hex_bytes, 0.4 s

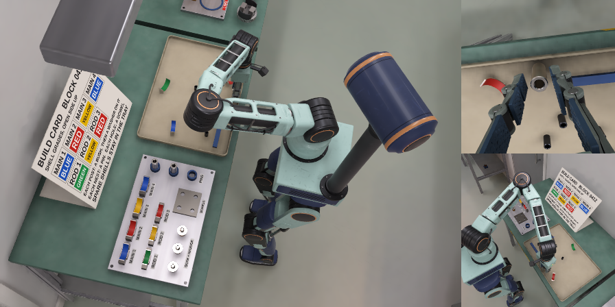R 177 1577 989, 0 100 0, -5 0 -100, 35. Base. Camera 1641, 9 90 42, 100 -10 0

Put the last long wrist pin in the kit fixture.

800800800800800800FFF800800800
